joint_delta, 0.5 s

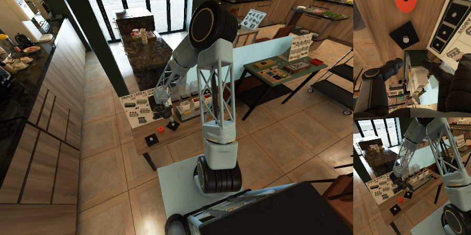R joints 14 39 38 130 97 -47 -99, 590 53 161, 24 -37 -90, 96 19 18, 46, tips 0 -35 176, 30 122 159, 0 34 178, -30 125 157. Torso joints 554. Base. Camera 11 182 937, 57 -18 -80, -30 -96 0

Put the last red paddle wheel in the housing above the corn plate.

R353576463517368395548500t500500500i500503497m500499500r500500501 B500500500
